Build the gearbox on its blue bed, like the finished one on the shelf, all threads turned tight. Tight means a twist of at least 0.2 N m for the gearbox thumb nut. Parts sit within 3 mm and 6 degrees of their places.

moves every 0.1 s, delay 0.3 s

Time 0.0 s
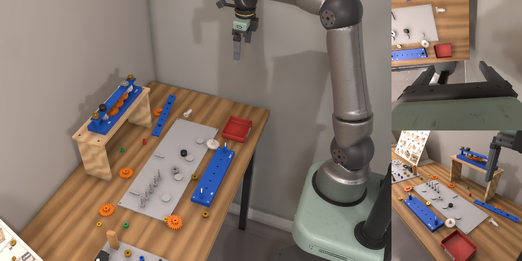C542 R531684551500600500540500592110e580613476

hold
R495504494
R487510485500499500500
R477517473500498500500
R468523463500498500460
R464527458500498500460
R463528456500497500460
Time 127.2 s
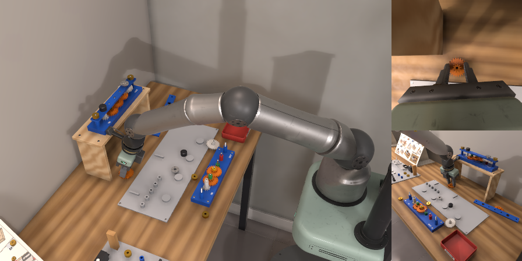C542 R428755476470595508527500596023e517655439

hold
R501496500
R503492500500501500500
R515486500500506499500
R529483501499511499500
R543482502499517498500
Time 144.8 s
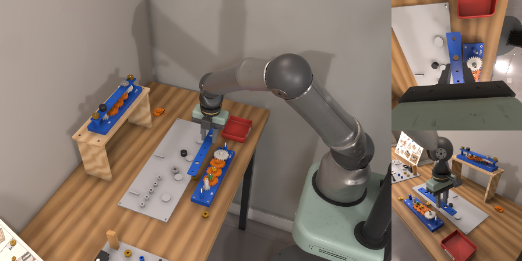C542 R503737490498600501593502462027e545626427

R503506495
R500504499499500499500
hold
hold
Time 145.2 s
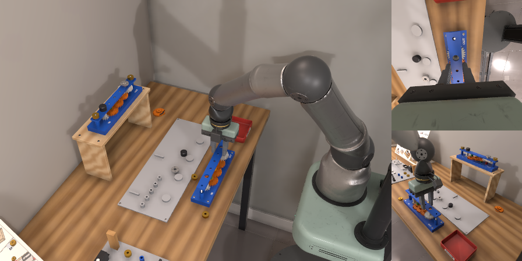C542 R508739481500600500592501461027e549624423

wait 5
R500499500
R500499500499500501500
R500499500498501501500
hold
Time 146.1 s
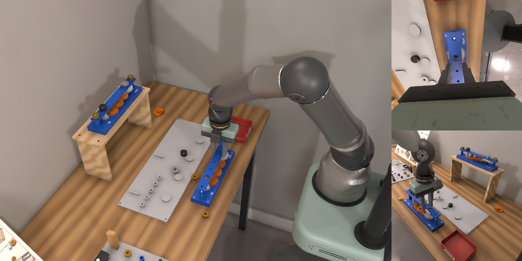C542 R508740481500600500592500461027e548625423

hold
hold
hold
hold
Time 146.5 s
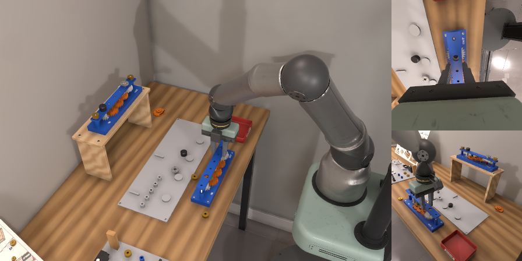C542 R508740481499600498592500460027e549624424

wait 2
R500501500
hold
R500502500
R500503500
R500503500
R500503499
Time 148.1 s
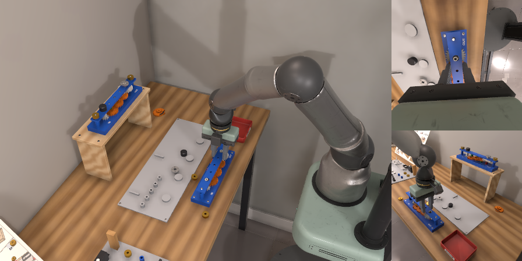C542 R509744481499600498592500460027e546626425

R501502499
R500503500
R500504500
R500505500
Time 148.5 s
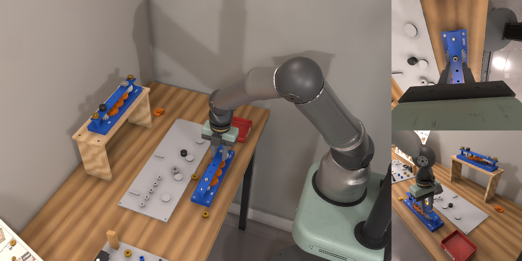C542 R508744481499600499592500460027e546626425

R500500500
hold
hold
hold
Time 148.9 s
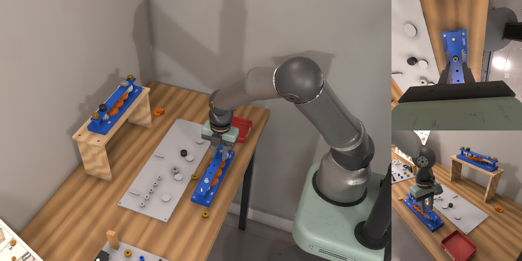C542 R508744481499600498592500460027e546626425

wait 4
R500499500
R500499501
hold
hold
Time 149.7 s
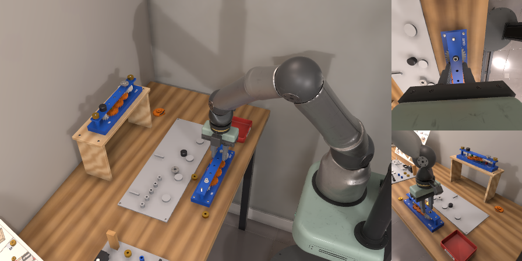C542 R508744481499600498592500460027e546626425

hold
R500501501
R500502501
R501502501
R501504501
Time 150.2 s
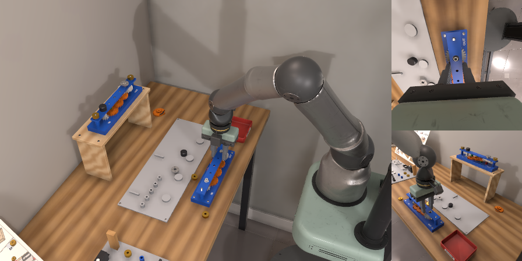C542 R508744481499600498592500460027e546626425

R500505501
hold
R501506501
hold
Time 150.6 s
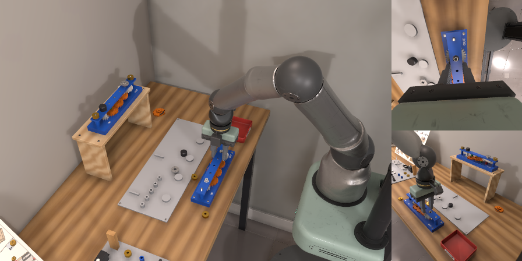C542 R508744481499600498592500460027e546626426

hold
R500502500
R500500500
R500499500
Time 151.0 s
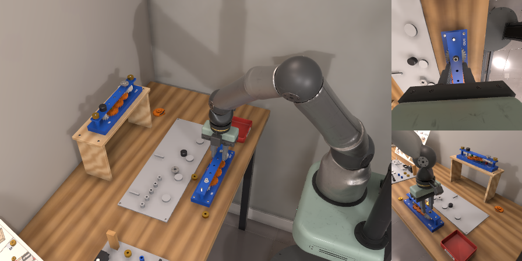C542 R508744481499600498592500460027e546626426

R500499501
hold
hold
R500501501
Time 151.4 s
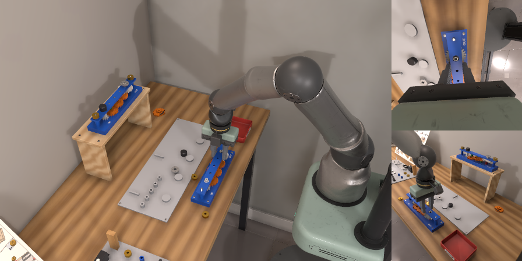C542 R508744481500600498592500460027e546626425

R500502501
R500502501
R500503501
R500503501
R500503501
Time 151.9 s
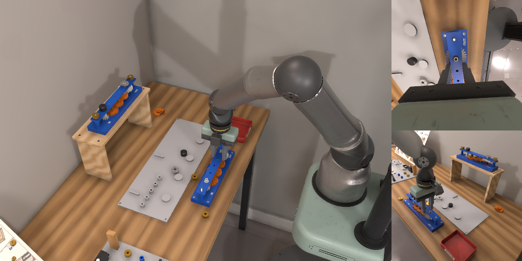C542 R508745481499600497592500460027e546626426

hold
hold
hold
R500501501501500500510
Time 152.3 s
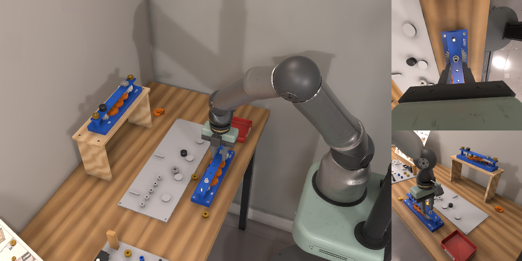C542 R508745481499600497592500460027e545626426

R500501501501500500509
hold
hold
R500496499
R500489499
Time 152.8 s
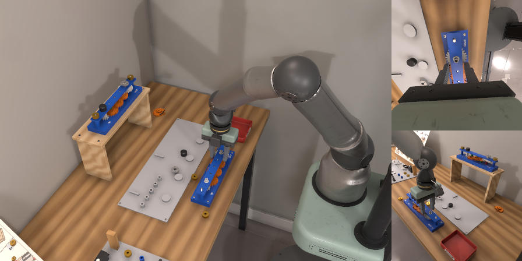C542 R508746482499600498592500460036e545626426

R498483493500496500500
R495480482501489500500
R492484467501481500500
R489491454501473500500e522492485
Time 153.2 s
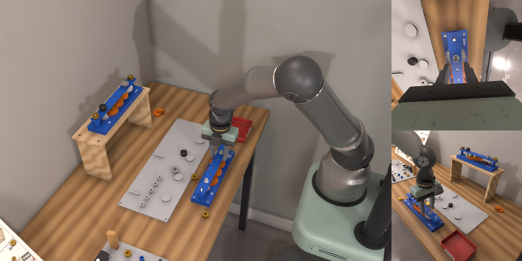C542 R508742481499600498592500461036e548624425

R487497446501468500496e518495484
R486500443501467500500e515497486
R486502444500466500500e511500488
R487505445500467499500
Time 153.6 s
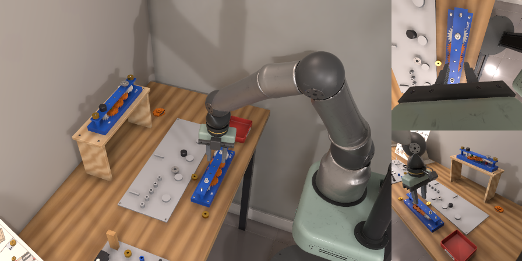C542 R505737468499600499599501487036e556621420

R488514451500471499500
R490528462500477500500
R494533476500486500500
R498527489500494500500
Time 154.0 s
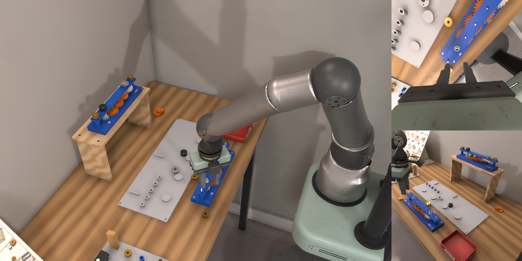C542 R498738443500600500592500538032e561621414

R500517498
R500508501499500501500
hold
hold
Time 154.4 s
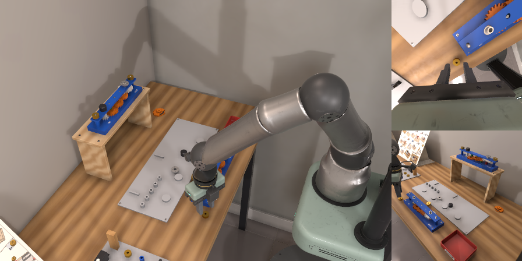C542 R496751431501600501580499559032e554627409

hold
hold
hold
hold
R500504500
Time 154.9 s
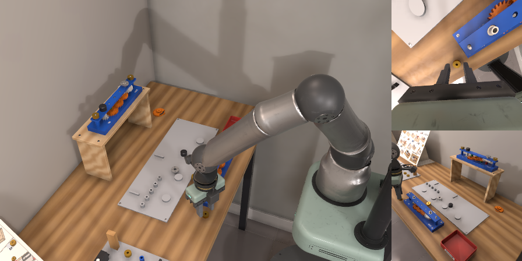C542 R496752431500600500581500559032e553627409

R500508500
R500511500
R500512500
R500508501
hold
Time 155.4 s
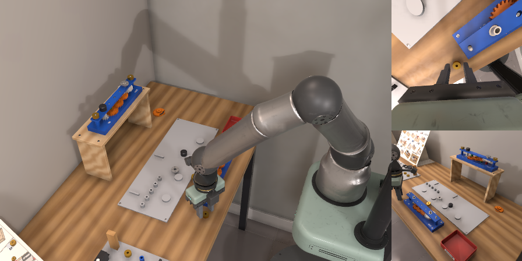C542 R496754431500600500581500559032e552628409

hold
R500500499500500500468
hold
hold
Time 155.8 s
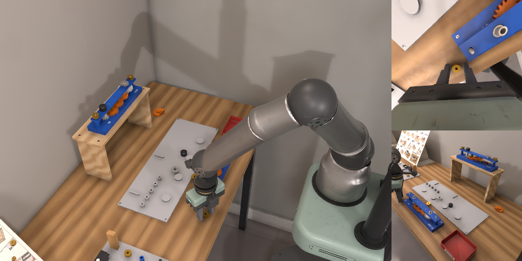C542 R496757431500600500581500559032e550629409

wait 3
R500496500
R500491501
R499480503500497500500
R498469508500493500500e517487506
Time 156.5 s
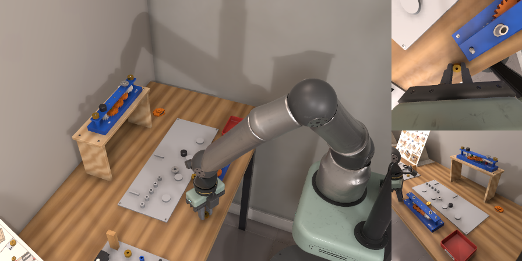C542 R496757431500600500581500559020e550629409

R497463519500485500500e516484515
R494465529501478500500
R494478531501478500500
R496492524500482499500
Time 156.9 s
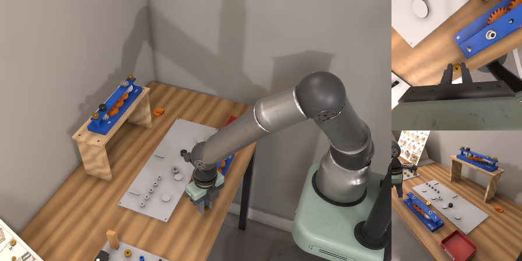C542 R495746434500600500575500566020e557623413

R497502513500490499500
R498505504
R500504500
hold
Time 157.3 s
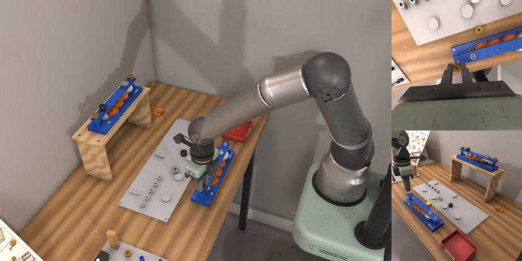C542 R493738445500600500554500584020e557620420

hold
hold
R500500499500499500500
hold
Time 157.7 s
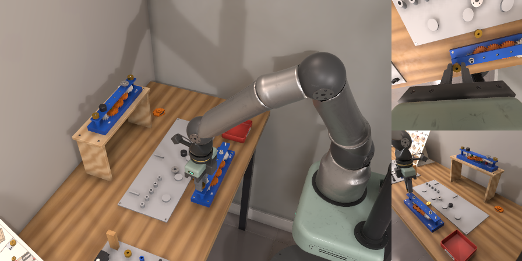C542 R493740446500600500552500585020e556621421

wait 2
R500500500500501500500
R499501500500502500500
R499502501501506500500
R500502501501511500500
R501503500501514500500
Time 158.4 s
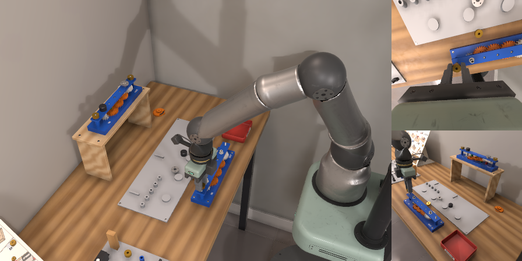C542 R493740446500600500552500585020e556621420

R500503500500515500500
R500503500500512500500
R500503500
R500503500499501500500
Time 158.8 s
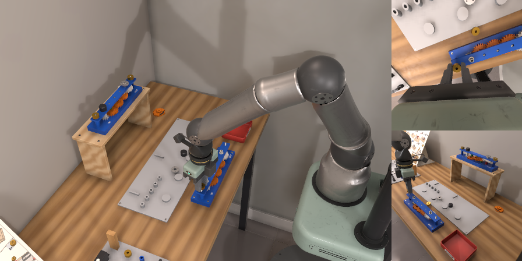C542 R493741446500600502564499577020e555622418

R500503500
hold
R500501500
hold
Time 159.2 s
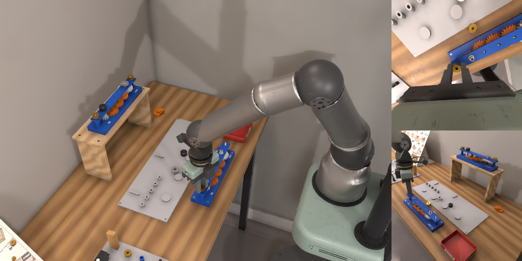C542 R493742446501600501572499570020e554623418

hold
R500500500500500500511
hold
hold
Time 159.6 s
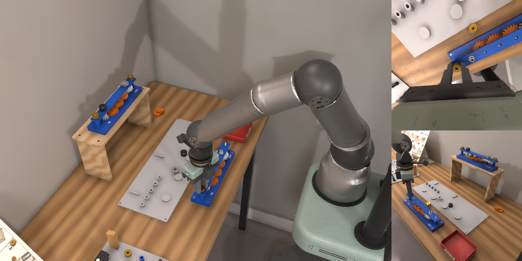C542 R493743446500600501572499570020e554623418

hold
R500499500500499500500
R500494500500491500500
R500489500500481500500
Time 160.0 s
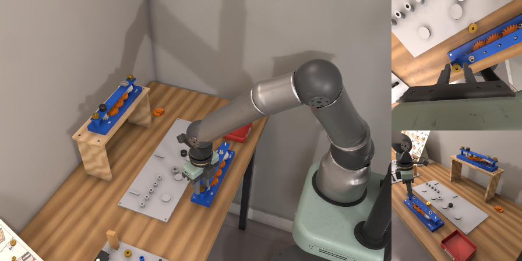C542 R493743446500600501572499570031e554623418

R501492500500472500500
R501497500500467500500e503495510
R500500499500471500500
R500500499500476500500
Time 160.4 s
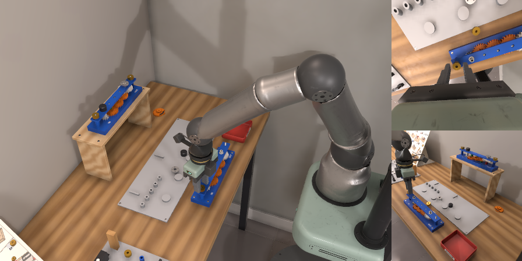C542 R493740446500600501556499583031e555621420

R500500500500467500500
R500500500500454500500
R500500500500449500500
R500500500500449500500e500498513
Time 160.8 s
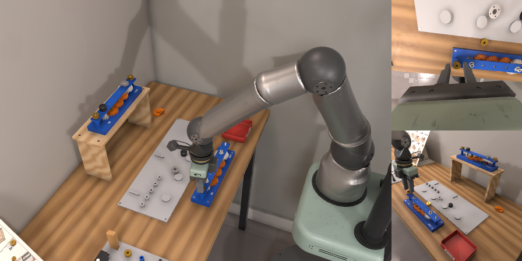C542 R493739445500600500514500599031e556620424

R500500500500448499500
R500500500500448499500
R500499501500448500500
R500500500500448500500
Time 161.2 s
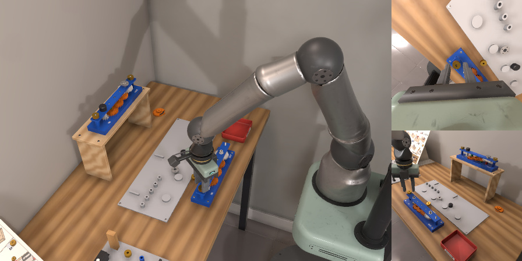C542 R493740445500600500440500580031e557618431

R500500499500448500500e500499510
R500500500500448500500
R500500500500448500500
R500501501500452500500
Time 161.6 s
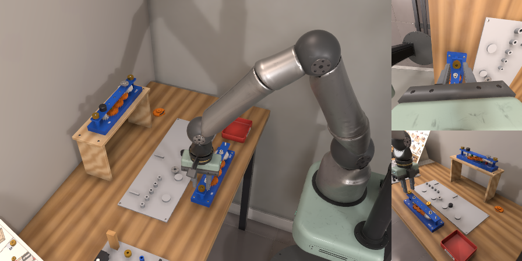C542 R493739446500600501401500512031e557617437

R500506500500471500500
R500510500500490500500
R500507499
hold
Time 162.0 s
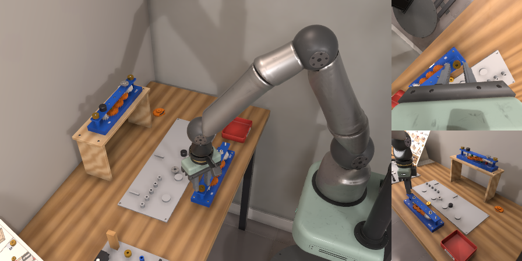C542 R493740446500600501418500443031e557617442

hold
hold
R500501500500501500469
hold
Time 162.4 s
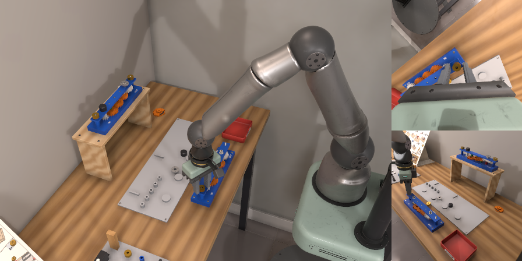C542 R493742445500600501420500440031e555617443

hold
R500500500
R500500500500503500500
R500500500499523500500e500501492
R500500500499544500500
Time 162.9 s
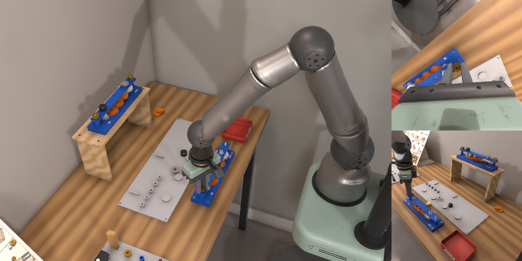C542 R493742445500600501420500440019e555618442

R500500500500552500500
R500500500500554500500
R500500500500554500500
R500500500500554500500e499502483
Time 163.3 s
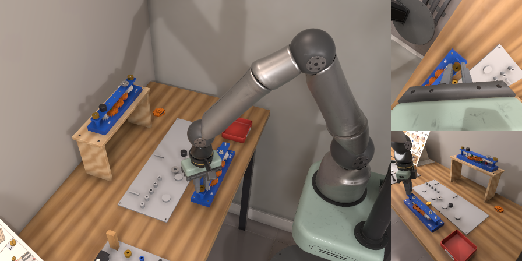C542 R493742445500600500404500471019e555618440

R500500500500554500500
R500500500500554500500
R500500500500554500500
R500500500500553500500e500505482
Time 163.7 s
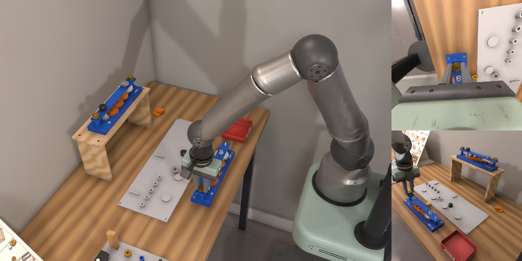C542 R493742445500600500414500552019e555618433

R500500500500554500500
R500500500500554500500
R500500500500554500500
R500500500500554500500e499508479
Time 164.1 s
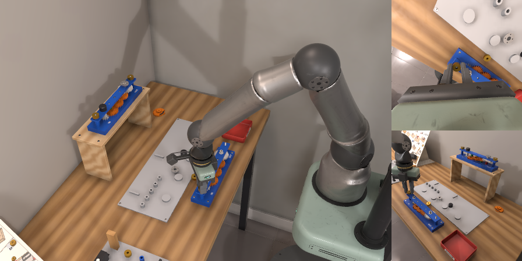C542 R493743445500600500491500600019e554621424

R500500500500554500500
R500500500500553500500
R500500500500553500500e498511477
R500500500500554500500
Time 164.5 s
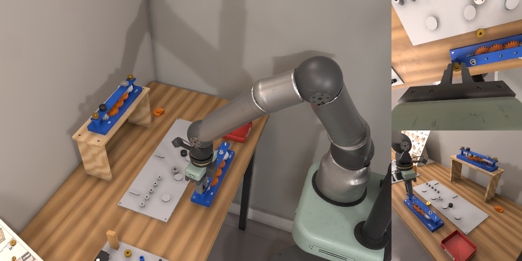C542 R493743445500600500560500580019e554623418

R500500500500554500500
R500499500500554500500
R500499500501554500500e498517475
R500499500501554500500
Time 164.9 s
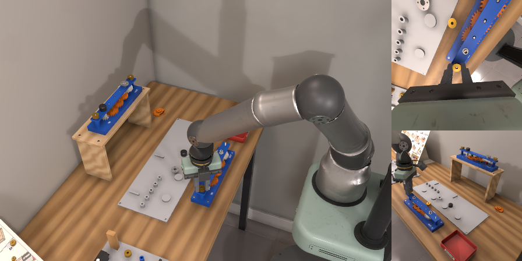C542 R493743445500600500600500510019e553628408

R500499500500553500500e497519476
R500499500500554500500
R500499500501554500500
R500499500501550500500
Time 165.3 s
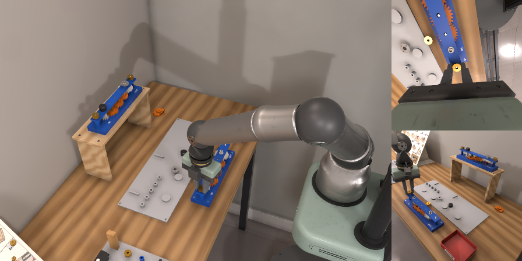C542 R493743445500600500574500433019e552634398

R500499500500531500500
R500499500500510500512
hold
hold
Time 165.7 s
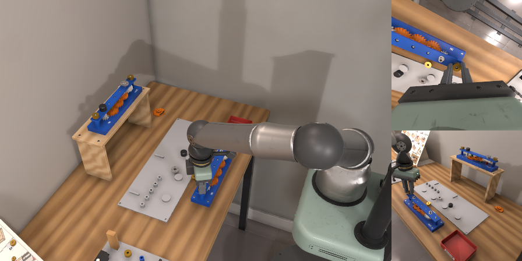C542 R493743445500600500502500400019e551643389

hold
R500501500500496500500e500502499
R500501500500477500500e501494505
R500500500500456500500
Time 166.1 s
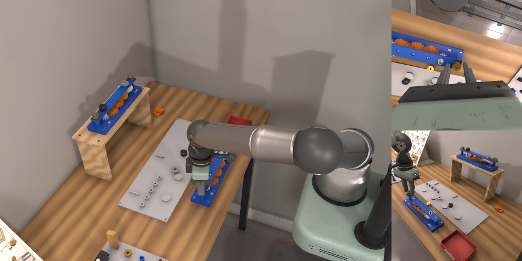C542 R493742445500600500494500400031e551644388

R500499501500448500500
R500500501500447500500e504481520
R500500500500446500500
R500500500500445500500
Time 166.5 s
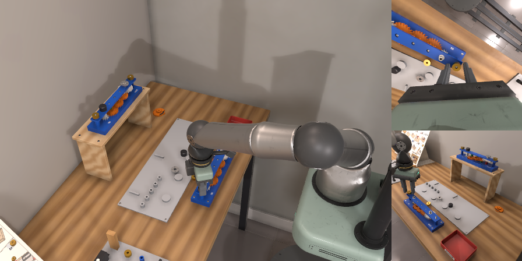C542 R493742445500600500538500408031e552638394

R500499500500446500500e503484522
R500499500500446500500
R500500500500446500500
R500500501500447500500
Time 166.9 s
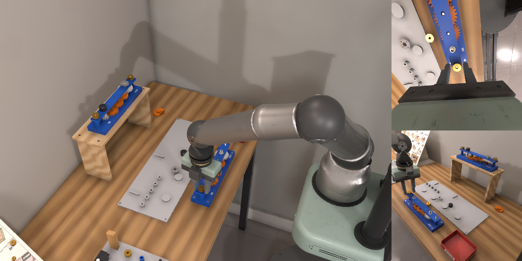C542 R493743445500600500590500457031e553632402

R500500500500446500500e501490520
R500500500500446499500
R500500500500447499500
R500499500500446500500
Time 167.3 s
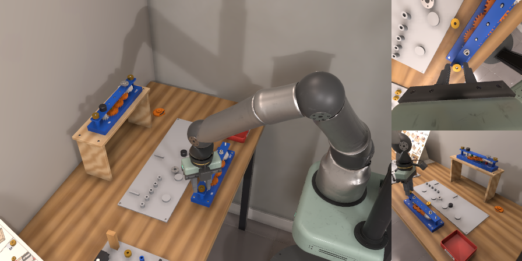C542 R493743446500600500593500537031e554626412

R500499499500446500500
R500500500500446500500e500495516
R500500500500447500500
R500500500500447500500
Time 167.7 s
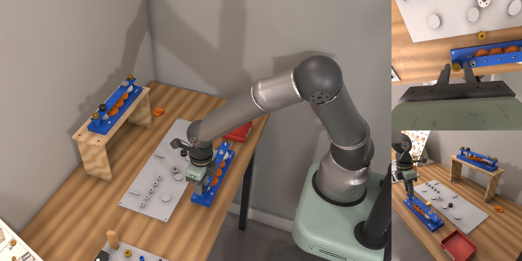C542 R493742445500600500524500597031e554621424

R500500500500446500500
R500500500500446500500
R500500500500446500500e500498512
R500500500500446499500
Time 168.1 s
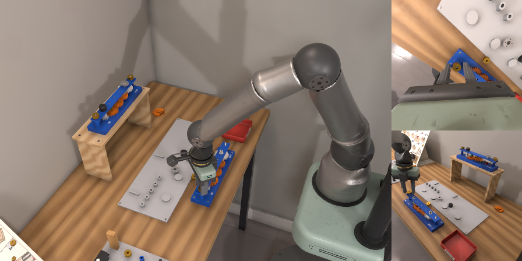C542 R493742445500600500454500589031e555619429

R500500500500446499500
R500500501500447500500
R500500500500447500500
R500500499500450500500
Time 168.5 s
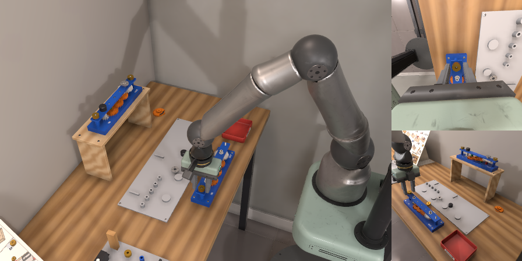C542 R493742445501600500401500515031e554618437

R500500500500469500500
hold
hold
hold
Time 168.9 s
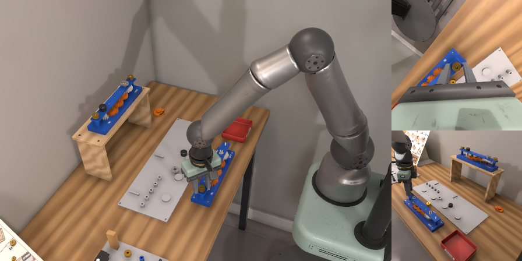C542 R493742445500600501418501443031e555618443

R500500500499500500469
hold
hold
R500501500
